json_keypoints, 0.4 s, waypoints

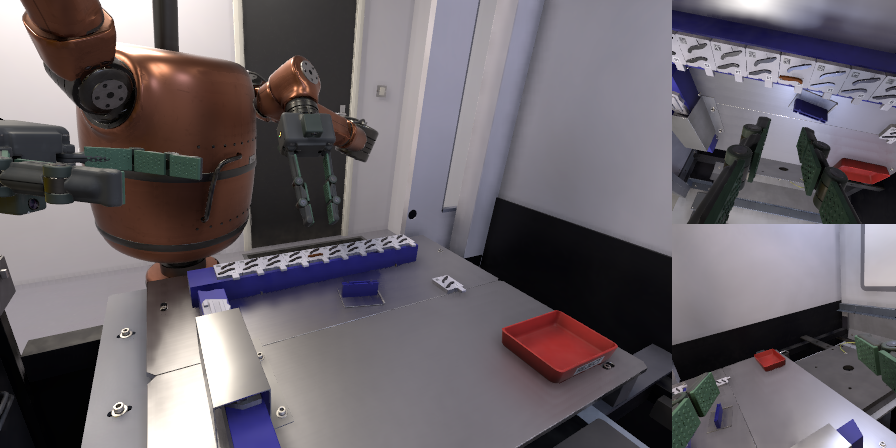R 452 -481 248, 95 30 -7, 30 -95 12, 138. L 497 -196 130, 39 -47 -79, 77 64 1, 34. Camera 691 -730 332, -27 89 -37, 95 31 6
{"right": {"points": [337.4, -516.0, 256.7, 427.9, -405.9, 238.6, 475.6, -555.3, 257.8]}, "left": {"points": [449.5, -140.0, 224.5, 517.3, -179.0, 129.7, 476.1, -213.2, 129.4]}}

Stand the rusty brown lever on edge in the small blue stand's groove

{"right": {"points": [337.3, -515.7, 256.9, 427.8, -405.6, 238.8, 475.5, -555.0, 258.0]}, "left": {"points": [414.6, -110.6, 153.4, 505.5, -173.1, 99.1, 465.2, -208.5, 98.8]}}
